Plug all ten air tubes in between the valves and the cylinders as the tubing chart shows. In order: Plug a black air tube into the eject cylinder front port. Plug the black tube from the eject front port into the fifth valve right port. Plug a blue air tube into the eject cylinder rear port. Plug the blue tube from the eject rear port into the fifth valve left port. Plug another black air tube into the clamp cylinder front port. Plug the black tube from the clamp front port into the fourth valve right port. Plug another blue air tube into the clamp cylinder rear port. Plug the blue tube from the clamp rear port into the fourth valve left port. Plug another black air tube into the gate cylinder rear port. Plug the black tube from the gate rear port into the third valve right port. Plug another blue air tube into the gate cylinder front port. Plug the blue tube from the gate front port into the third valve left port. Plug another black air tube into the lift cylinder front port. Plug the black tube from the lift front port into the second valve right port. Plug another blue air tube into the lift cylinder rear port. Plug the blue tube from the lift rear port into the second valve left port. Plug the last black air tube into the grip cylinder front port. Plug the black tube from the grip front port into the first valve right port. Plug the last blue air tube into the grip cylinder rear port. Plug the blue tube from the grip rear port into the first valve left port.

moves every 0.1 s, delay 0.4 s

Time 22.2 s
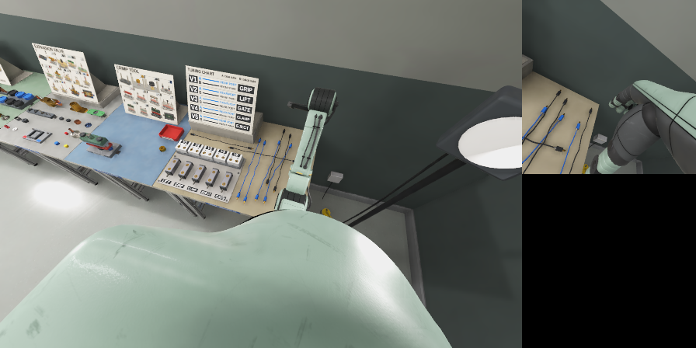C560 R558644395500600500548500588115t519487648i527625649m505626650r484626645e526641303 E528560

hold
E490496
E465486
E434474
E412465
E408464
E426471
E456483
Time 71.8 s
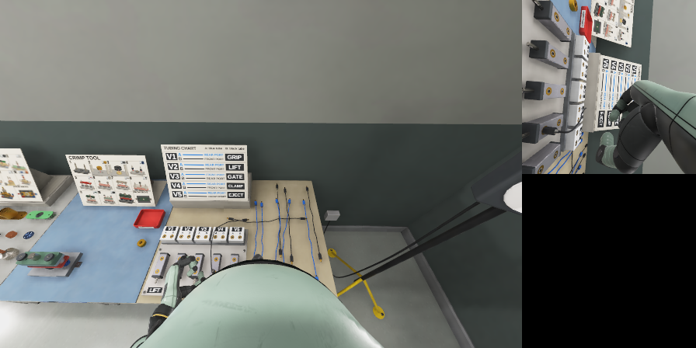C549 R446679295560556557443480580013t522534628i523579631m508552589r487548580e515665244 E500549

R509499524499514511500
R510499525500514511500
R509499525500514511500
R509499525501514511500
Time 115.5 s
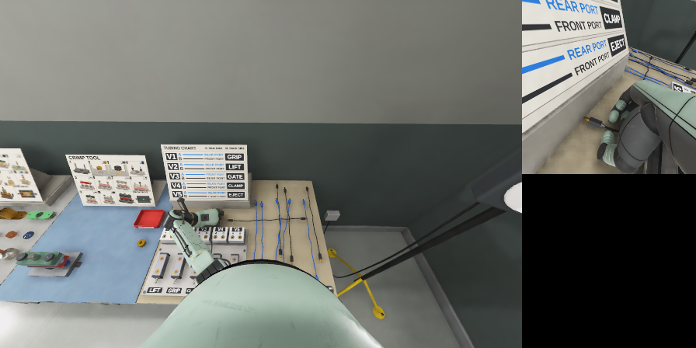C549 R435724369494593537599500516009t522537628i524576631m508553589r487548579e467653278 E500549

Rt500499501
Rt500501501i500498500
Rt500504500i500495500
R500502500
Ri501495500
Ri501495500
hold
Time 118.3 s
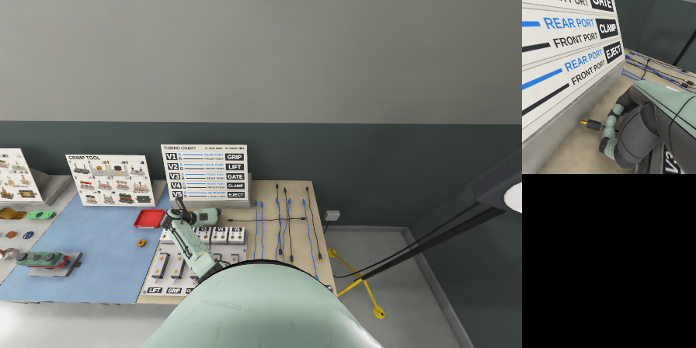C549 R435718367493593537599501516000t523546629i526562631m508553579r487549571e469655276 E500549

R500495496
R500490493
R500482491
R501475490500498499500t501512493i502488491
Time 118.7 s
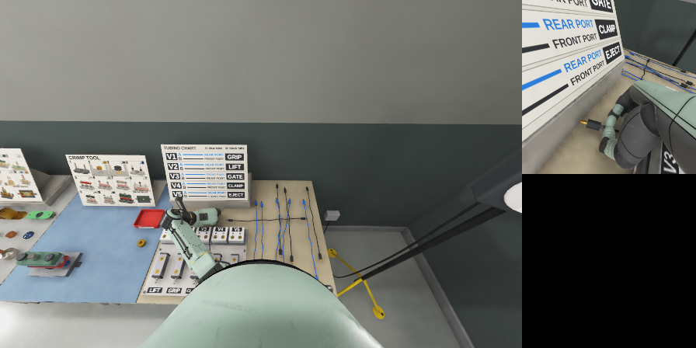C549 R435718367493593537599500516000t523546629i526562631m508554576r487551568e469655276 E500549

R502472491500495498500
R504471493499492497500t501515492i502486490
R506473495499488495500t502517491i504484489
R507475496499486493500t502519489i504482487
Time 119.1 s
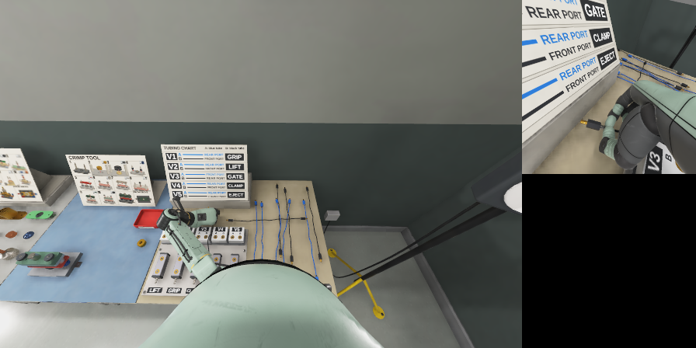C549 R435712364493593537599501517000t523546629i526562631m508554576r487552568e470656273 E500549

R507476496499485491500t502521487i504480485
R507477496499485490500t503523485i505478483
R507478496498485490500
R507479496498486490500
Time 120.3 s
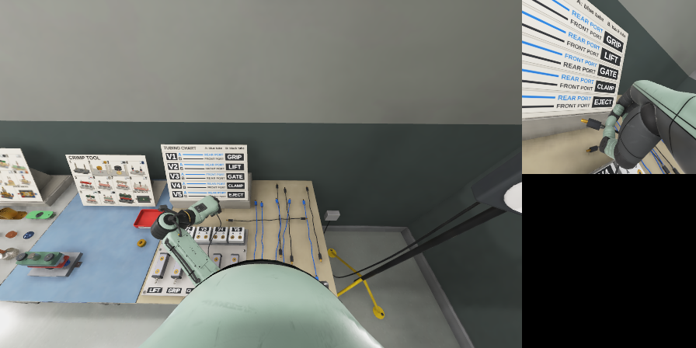C549 R446683355511595528567472568000t523546629i525561631m508554576r487552568e482663260 E500549

R516494490495491486500
R515493490495492486500
R515494489495492485500
R514495489494492485500
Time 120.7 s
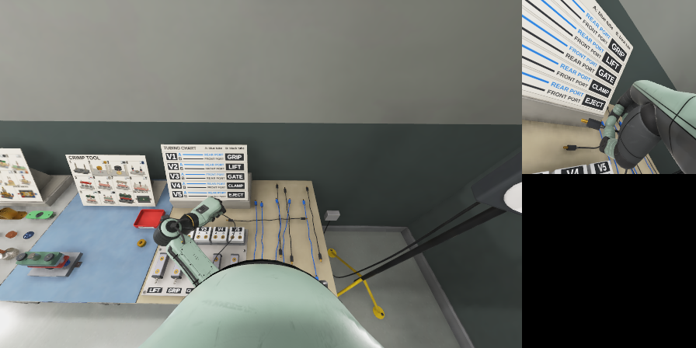C549 R454680350527593524549465580000t523546629i525561631m508554576r487552568e487664255 E500549

R514496491494493485500
R513499492493493485500t503520487i505480484r500500499
R511502492493493486500t503522486i505478483
R510505493493494486500
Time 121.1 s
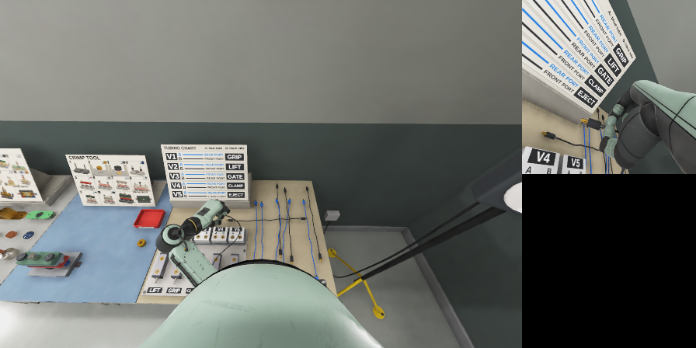C549 R461676345545587521530463588000t523547629i525561631m508554576r487552568e491665251 E500549

R510507493492495485500t503521487i505479484
R509508493492495485500t502517490i504483487m500501499
R509508494492495485500t501513493i503486491m500501498r500501499
R510508494492495485500t501511494i503488492
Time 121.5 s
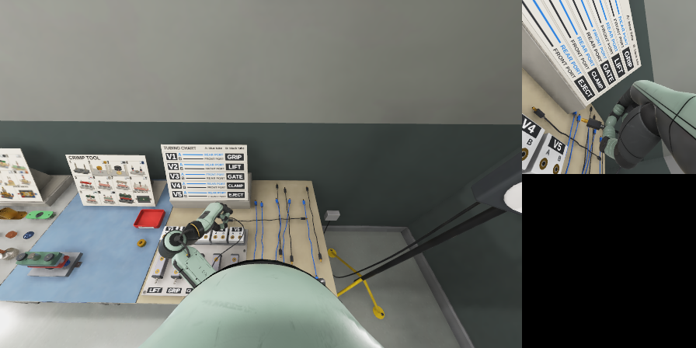C549 R467676341561577518512468594000t523547629i525561631m508554576r487552567e494665248 E500549

R509508494492495486500m501500500
R509508494491495486500m500500501r500499501
R508508494492495486500
R507510495493496488500
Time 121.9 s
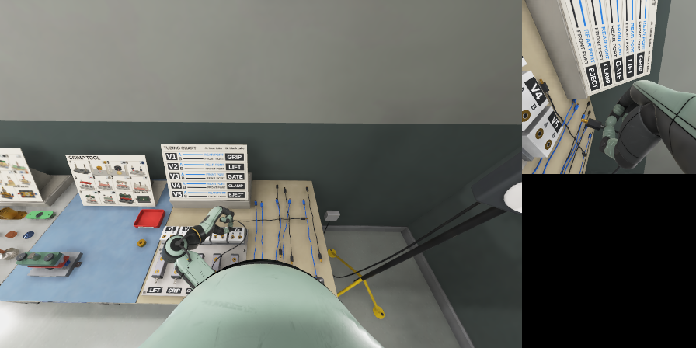C549 R472679338576563515498479598000t523546629i525562632m508555574r487553566e497666246 E500549

R505514496494497491500
R503517498496498494500m500499501
R502517499
R501515500
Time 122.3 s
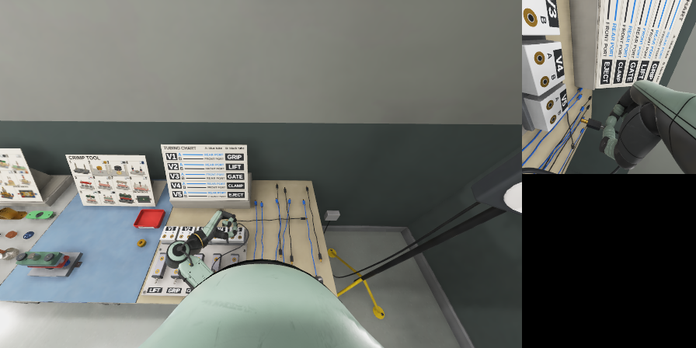C549 R476682335587547514487493599000t523546629i525562632m508555575r487552567e499666244 E500549

R500511500500500500500
R500506500
hold
hold
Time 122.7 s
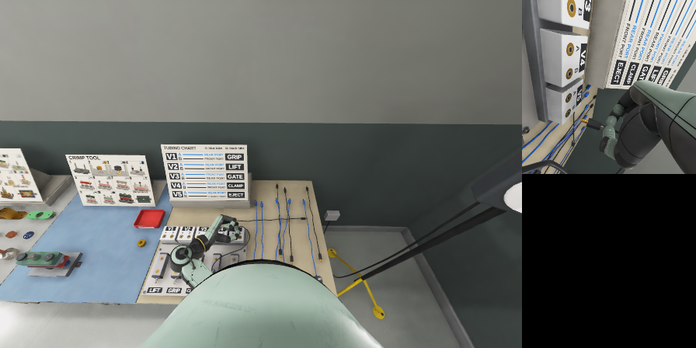C549 R478689334590541514485499599000t523546629i525562632m508554576r487552567e500666243 E500549

hold
R502503502
R503507504
R504508505
R504507505
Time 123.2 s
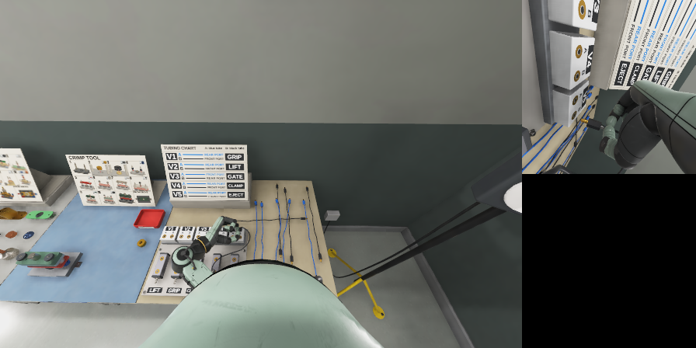C549 R478691334590541514485499599000t523546629i525562632m508554576r487552567e500666243 E500549

R502506503
R500505501
R500505500
R500505499
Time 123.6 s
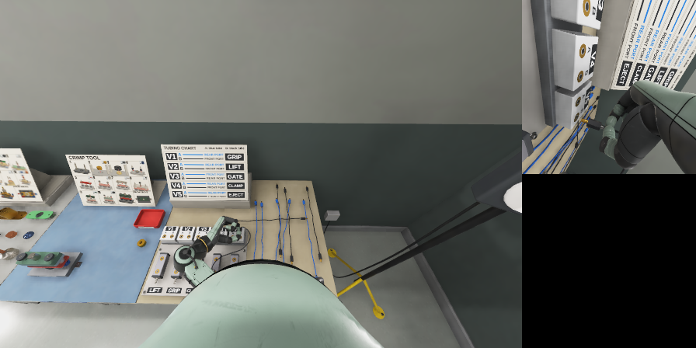C549 R479693336590541514485499599000t523546629i525562632m508554576r487552567e500666243 E500549

R500504499
hold
R498502498t501513493i503486490
R496502496t502515491i504484488
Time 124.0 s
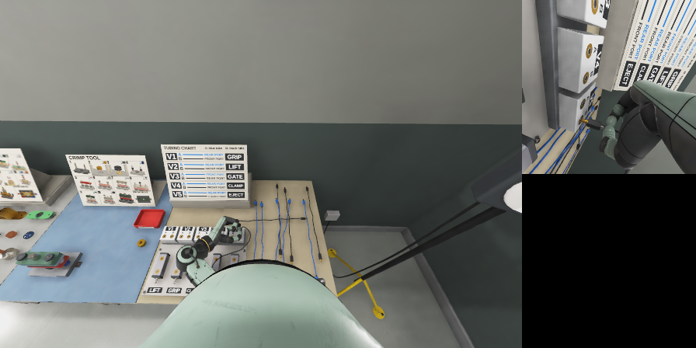C549 R480696337590541514485499599000t523546629i525562632m508554576r487552567e500666243 E500549

R496502496t502518490i504482487
R497502496t502520488i504480485
R498501497t503522486i505479483
R499501499i505478482
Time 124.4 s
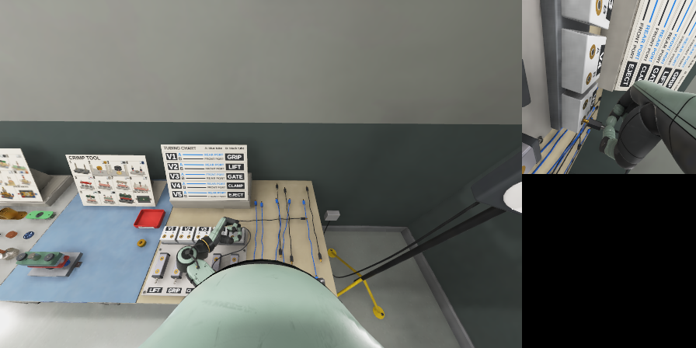C549 R479697336590541514485499599000t523546629i525562632m508554576r487552567e500666244 E500549

hold
hold
R500503500t503522486
R500505500
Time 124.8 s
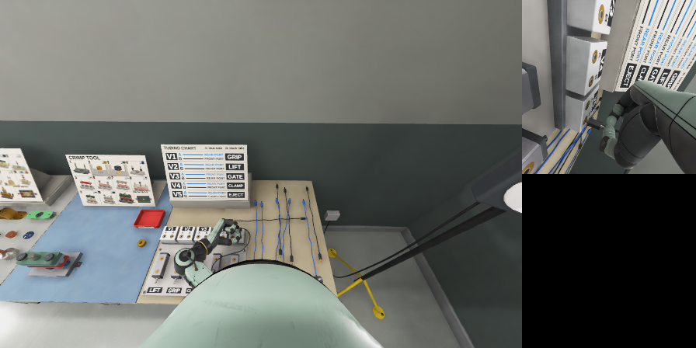C549 R478697335590541514485499599000t523547629i525562632m508554576r487552567e500666244 E500549

R500507500
R500510499
R500510499
R500507500
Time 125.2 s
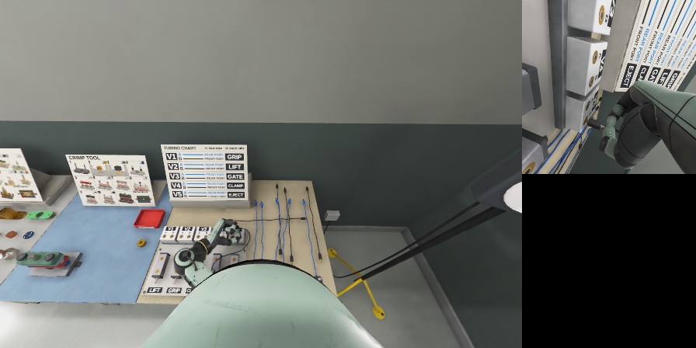C549 R478697335590541514485499599000t523547629i525562631m508554576r487552567e500666244 E500549

R500505500
R500503500
R500501500
R500499500
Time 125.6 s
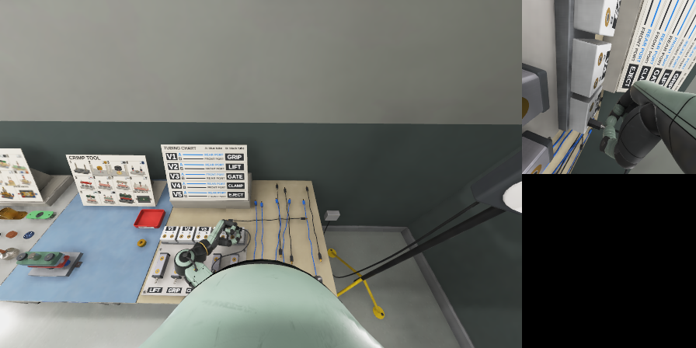C548 R477699335590541514485499599000t523547629i525562631m508554576r487552567e499666244 E500549

hold
hold
Rt502519489i504481486m500501499
R500500500t501515492i503484489m500501498r500501499
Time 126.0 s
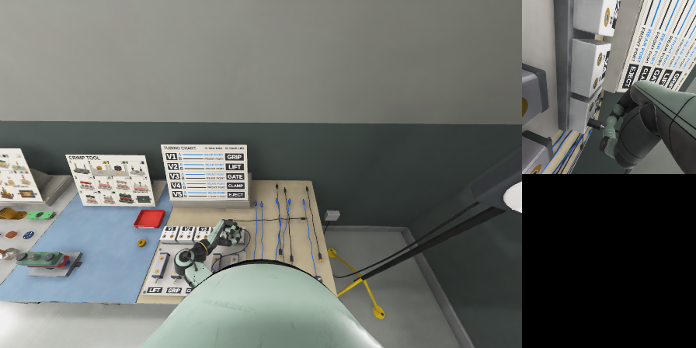C549 R478699335590541514485499599000t523547629i525562631m508554576r487552567e500666244 E500549

Rt501512493i503487491
Rt501507495i502493493m500499502r500499501
Rt500497498i500505497m500499507r500496507
Rt499491500i498513499m500498510r500496512
Rt499489501i498514500m500499508
Ri497511501m500500507r500500507
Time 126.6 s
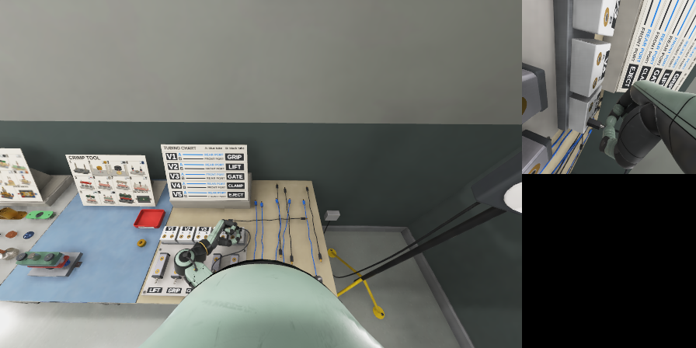C549 R478699335590541514485499599000t523547629i525562632m508555574r487553566e500666244 E500549

Rt500497500i499504500m500500506
hold
Ri500499500
hold
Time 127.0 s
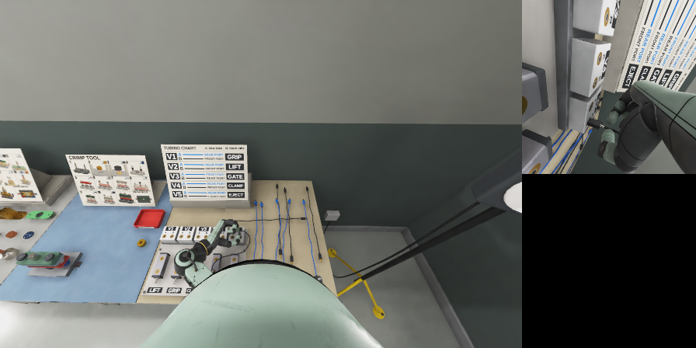C549 R478699335590541514485499599007t522538629i524575630m508553584r487548578e500666244 E500549

hold
R498499500
R495497499
R490492498
R486487498
R485481498500500501500
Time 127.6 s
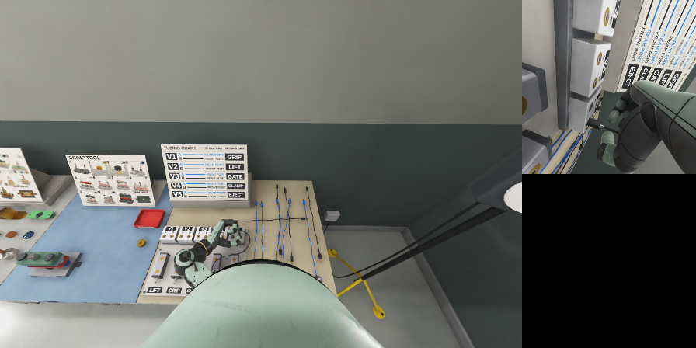C549 R478699335590541514485499599009t522536628i523577630m508552589r487549580e500666244 E500549

R486476497501500502500
R490474498503501506500
R494475499505502509500
R498478500506502512500
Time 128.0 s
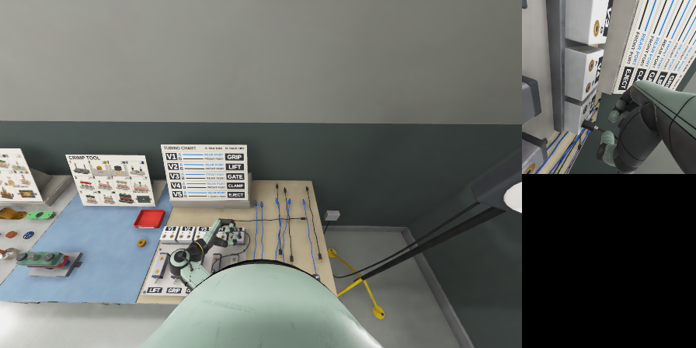C549 R473695334590541515484499599009t522536628i523576630m508552589r487549580e498666245 E500549

R501482501507503514500
R504487504508505515500
R505491508508506515500
R508494512507508514500
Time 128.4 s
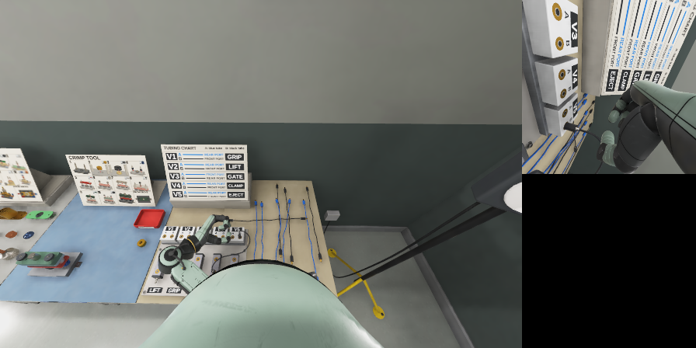C549 R469684333586548516486493599009t522536628i523576630m508552589r487549580e496666246 E500549

R511496515506510513500
R512498517506511512500
R512499518507511512500
R513499518508511512500
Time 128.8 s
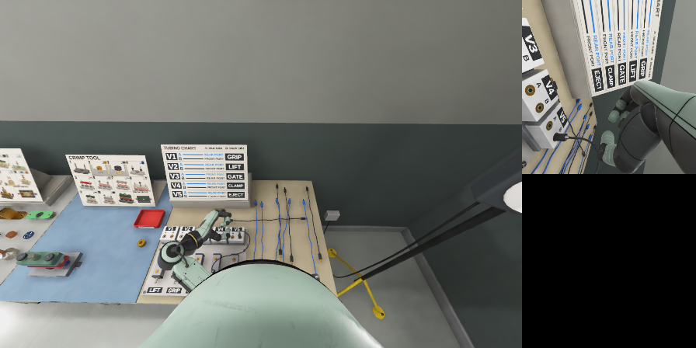C549 R469679335574565517496480598009t522536628i523576630m508552589r487549580e498666245 E500549

R513499518507511513500
R513498519507510513500
R513499519508510512500
R513499519508511511500
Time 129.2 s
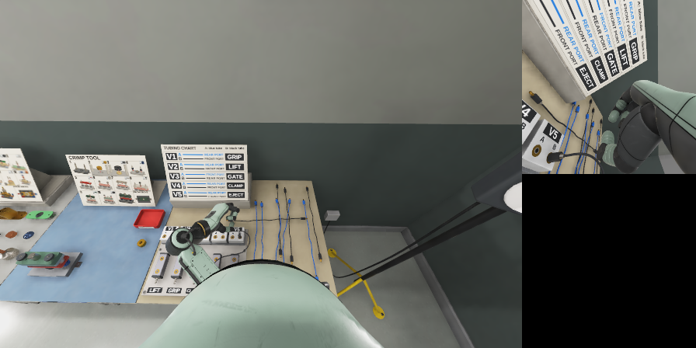C549 R474678342562577512517471594009t522536628i523576630m508552589r487549580e496666248 E500549

R513499519508511511500
R513499519508511512500
R514499519508511512500
R514499520508511511500
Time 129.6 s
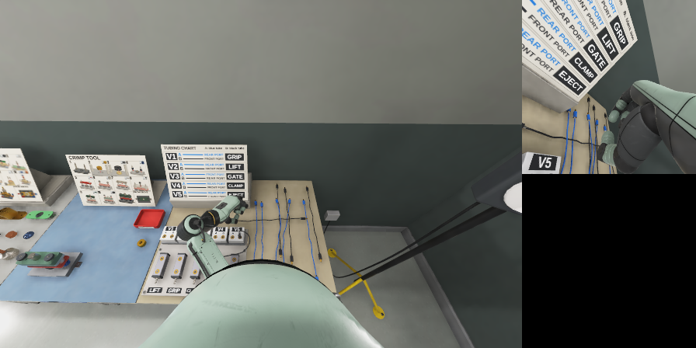C549 R479679350548587512538467586009t522536628i523576630m508552589r487549580e494665251 E500549

R513499520509511511500
R513499519509512511500
R514499519508512511500
R515499520508511511500
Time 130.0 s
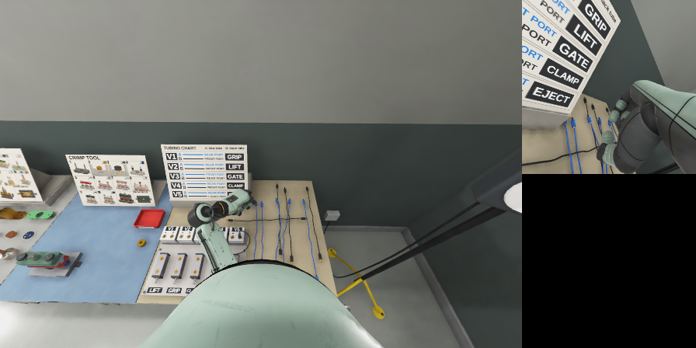C549 R485678359534593516559466574009t522536628i523576630m508552589r487549580e493665256 E500549

R514501520508511511500
R512506517508511512500
R509513514507511512500
R505522509505512512500
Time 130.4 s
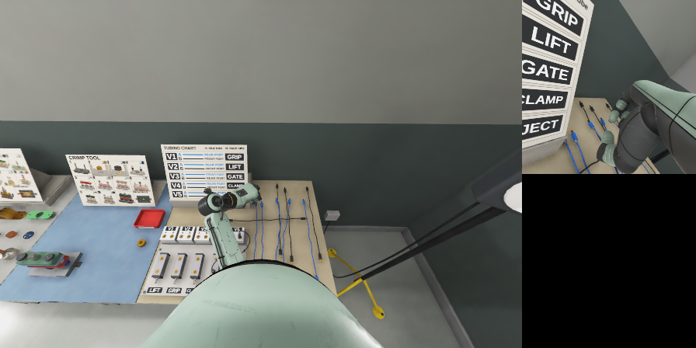C549 R490678368521595523576470557009t522536628i523576630m508552589r487549580e492664262 E500549

R502531504504512512500
R501536501503511512500
R501537499502510511500
R500537499502508508500
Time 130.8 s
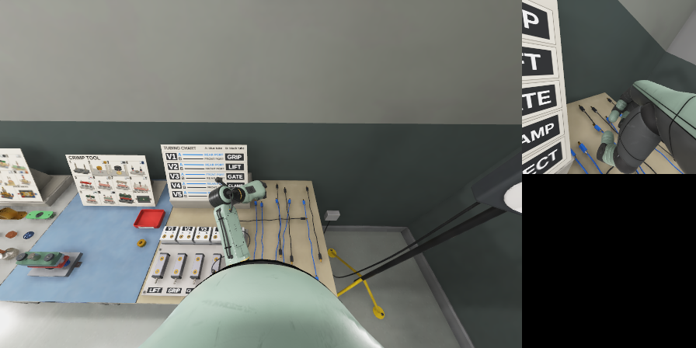C549 R495681377508595531589480540009t522536628i523576630m508552589r487549580e492663266 E500549

R500536499501506505500
R500532500
R500527500500501501500
R500520499
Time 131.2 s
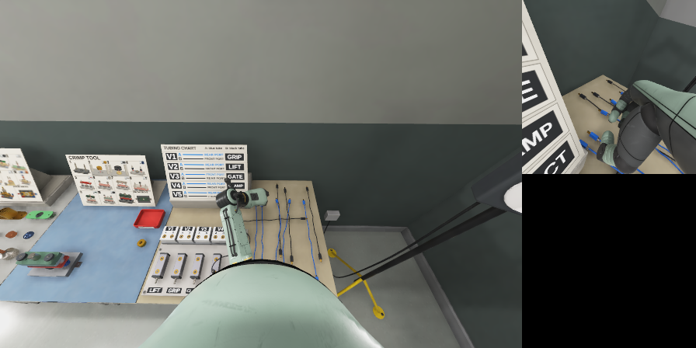C549 R495696378496593535597496523009t522536628i523576630m508552589r487549580e494663266 E500549

R500512499
R500505500
hold
R500500500
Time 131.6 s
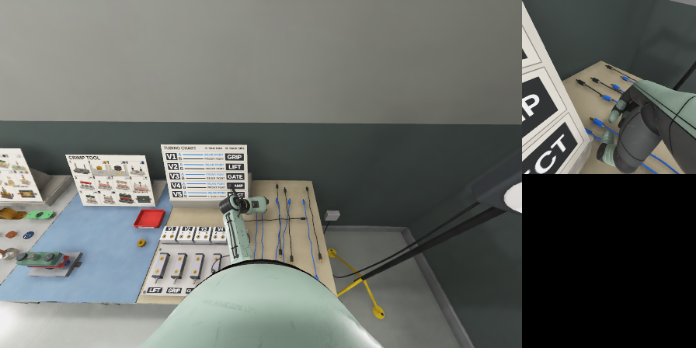C549 R495711378494593537599500517009t522536628i523576630m508552589r487549580e494663265 E500549

hold
R500501500
R500505501
R499510502
R499515503
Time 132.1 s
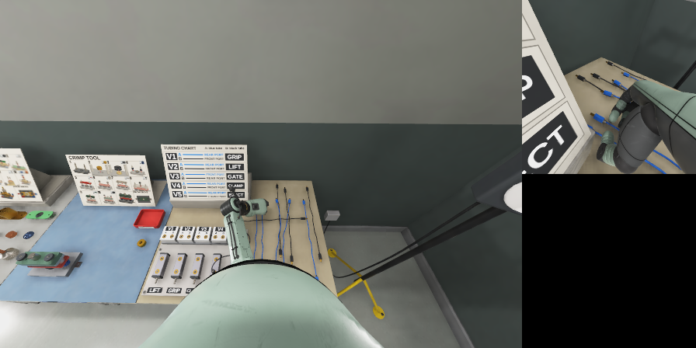C549 R495714378494593537599500517009t522536628i523576630m508552589r487549580e494663265 E500549

R499517503
R499515502
R500511500
R500507499
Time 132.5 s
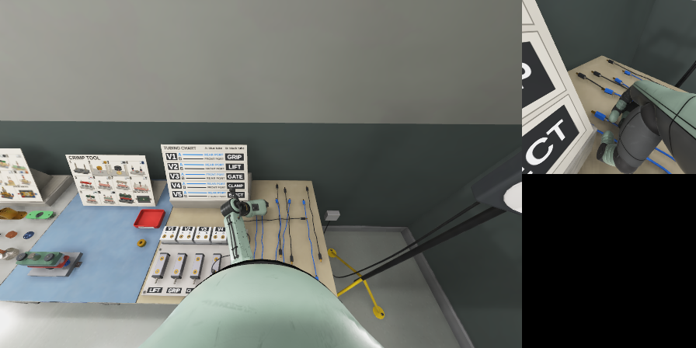C549 R495718378494593536599500517009t522536628i523576630m508552589r487549580e494663266 E500549

R500505499
hold
R500502500500500500500
hold
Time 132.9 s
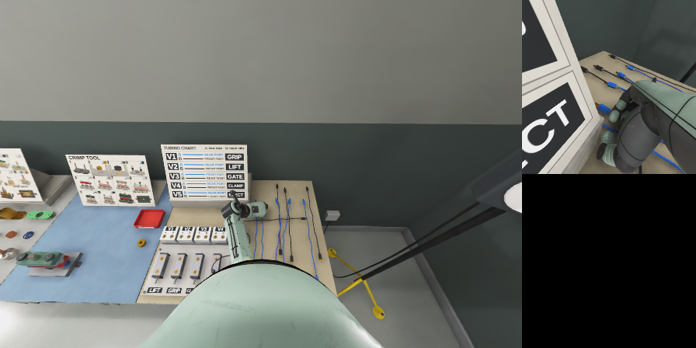C549 R495724379494593536599500517009t522536628i523576630m508552589r487549580e493663267 E500549

Rt500500501i500500501
Ri500499501
Rt500504500i501496500
Rt500504500i501495500
Ri501495500
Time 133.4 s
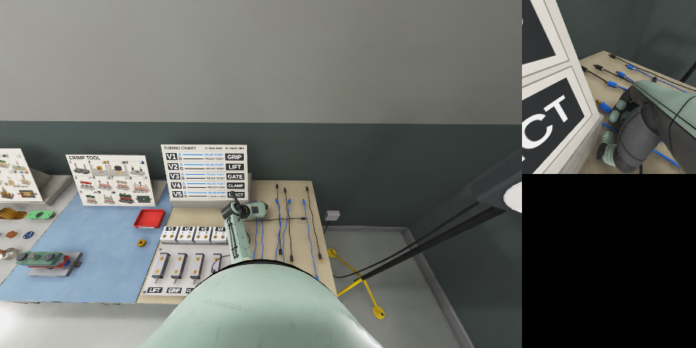C549 R495724379494593537599500517009t522537628i524576630m508552589r487549580e493663267 E500549

Ri500495500
Ri500495500
Rt499502500i500495500
Rt500503500i501495500
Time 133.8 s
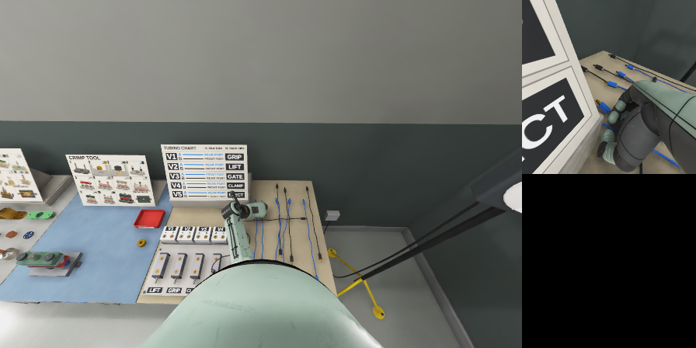C549 R495724379494593537599500517004t523540628i524573631m508552589r487549580e493663267 E500549

Rt500504500i501495500
Rt500504501i501495500
Rt499504500i500495499
Rt499504500i500495498
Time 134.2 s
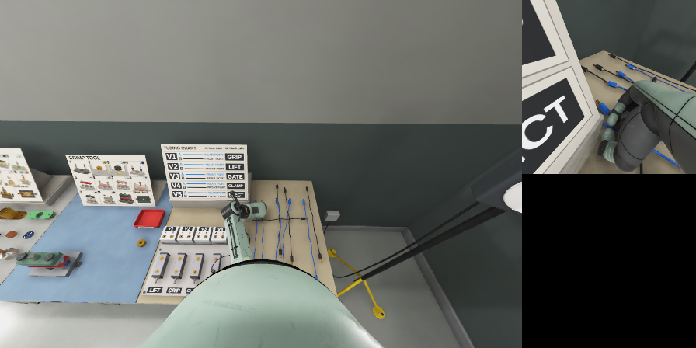C549 R495724379494593537599500517000t522541628i524567631m508552589r487549580e493663267 E500549

Rt500504500i500499500
Rt500504498i501495497
Rt502512493i503487492m500500497r500500497
Rt503520488i505480486m500500496r500500496
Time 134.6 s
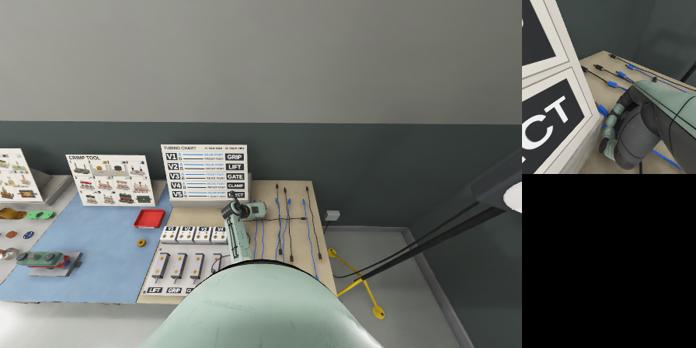C549 R495724379494593537599500517000t522545629i525563631m508552589r487549580e493663267 E500549

Rt503522486i505479484
Ri505480485m500500496r500500497
Rm500500496r500500497
R500501500t503521487m500500496r500500497
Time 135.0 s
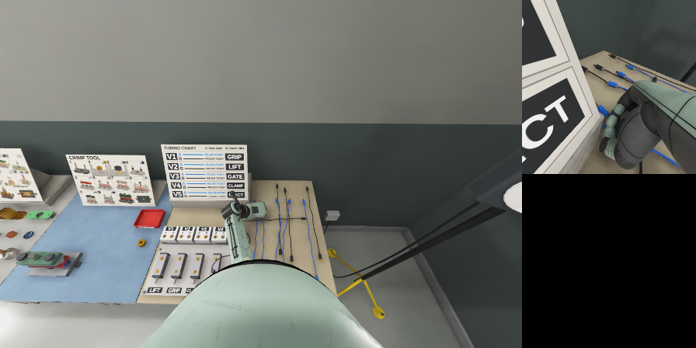C549 R495724379494593537599500517000t523546628i525562630m508552588r487549578e493663267 E500549

R500500500m500500496r500500497
Rm500500496r500501497
Rt502520488i504481487r500501497
Rt502516491i504485490m500500497r500501497
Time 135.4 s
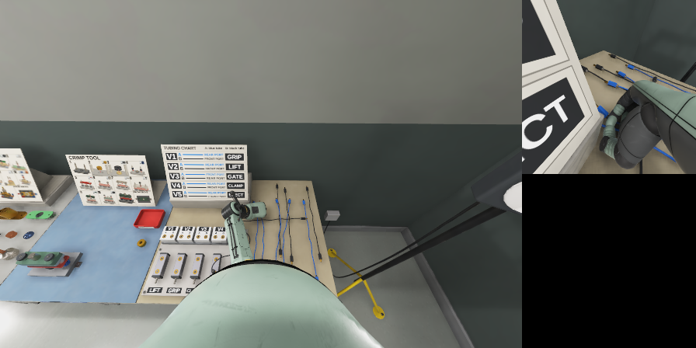C549 R495724379494593537599500517000t523547628i526561630m508553583r487549574e493663267 E500549

Rt501512494i502488493m500500497r500501497
Rt501510495i502490494m500501497r500501497
R500498500r500501498
R500495500t501513493i502487492m500501499r500501499
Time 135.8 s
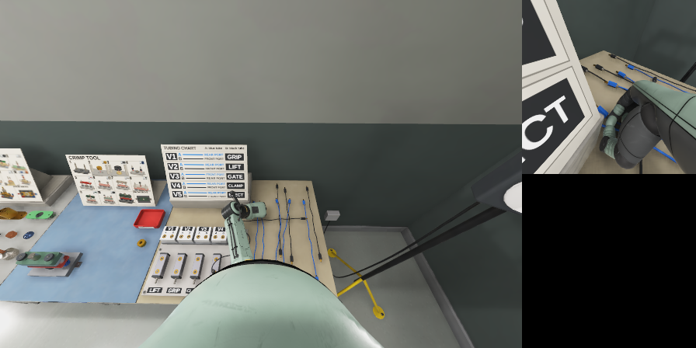C549 R495724379494593537599500517000t523547628i525561630m508553578r487550570e493663267 E500549

R500490499t500511494i501489493
R500484498
R500484498
R500487498
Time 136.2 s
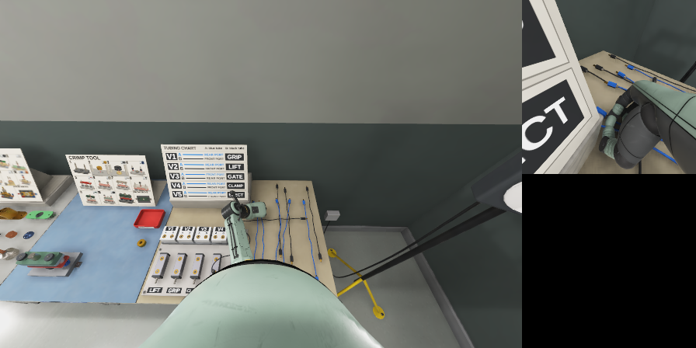C549 R495724379494593537599500517000t523546629i526561631m508554575r487551567e493663267 E500549

R500493499i500489493
hold
hold
Rm500500501
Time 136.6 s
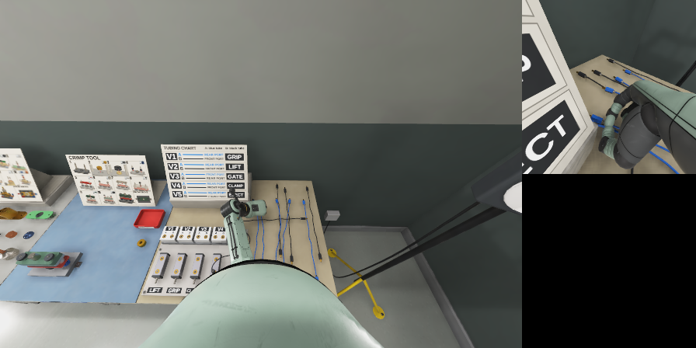C549 R495717378494593537599500517000t524546629i528561631m508554575r487551567e494663266 E500549

hold
R500499500
R500498500
R500497501
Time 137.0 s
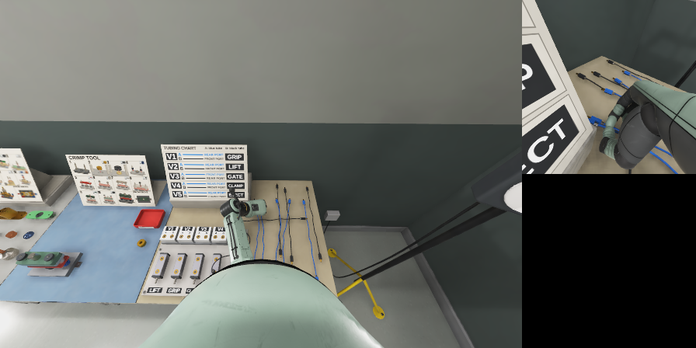C549 R495716378494593537599500517000t523546629i525561631m508554575r487551567e494663265 E500549

R500495501500499499500
R499491502500497499500
R499487502499496498500
R500483502499495498500
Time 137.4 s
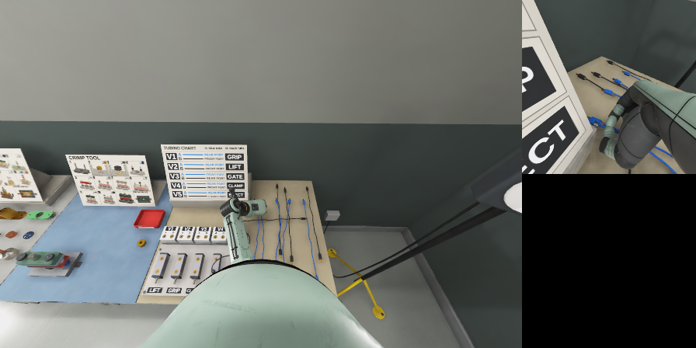C549 R495716378494593537599500517000t523546629i525561631m508554576r487551567e494663265 E500549

R500480503499494497500
R500477504498493496500
R499473505498491496500
R499470505498490495500
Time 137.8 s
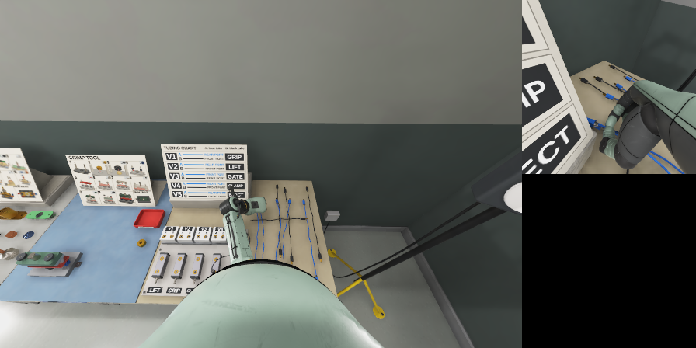C549 R495711379494593536598498522000t523546629i525561631m508554576r487551567e494663265 E500549

R500467505498489493500
R499464505498488492500
R498462505497487492500
R498460505497486491500t502514492i503487492
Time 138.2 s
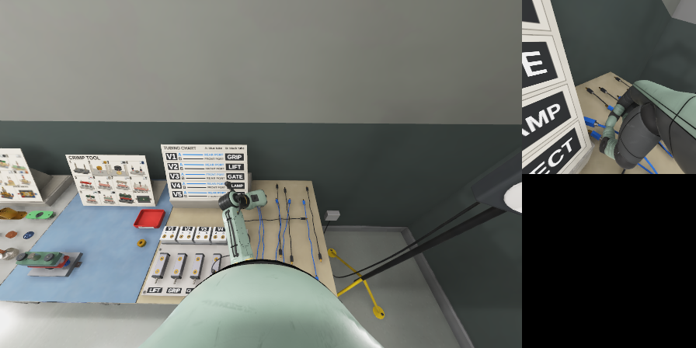C549 R494700380495595532594493534000t523546629i525561631m508554576r487551567e494663266 E500549

R498460505497486491500t502517490i503485490
R497461503497486490500t503519489i504483488
R497463501497486490500t502517490i503485489
R496465498498487490500t503519489i504483488
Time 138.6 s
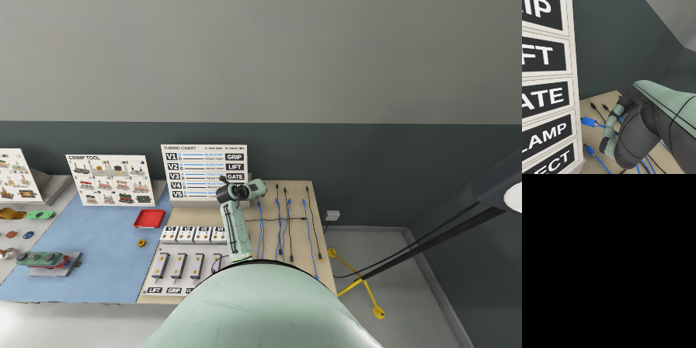C549 R494684382501596528584484552000t523546629i525561631m508554576r487551567e493662268 E500549

R495466495498487489500t503521487i504481486
R495469492497487489500t503523485i504479484
R495471489497487489500t503521487i505481486
R495474486497487489500t503523485i505479484
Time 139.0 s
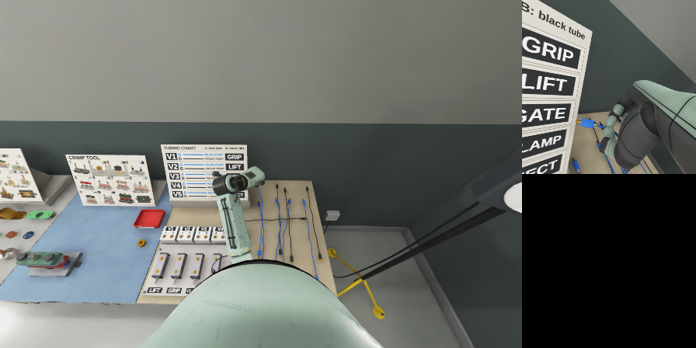C549 R493666383510596525568475569000t523546629i526562631m508554576r487551567e492661272 E500549

R495477483497487489500t503524484i505478483
R494479482497487489500
R494480481497488489500
R495480481498488489500
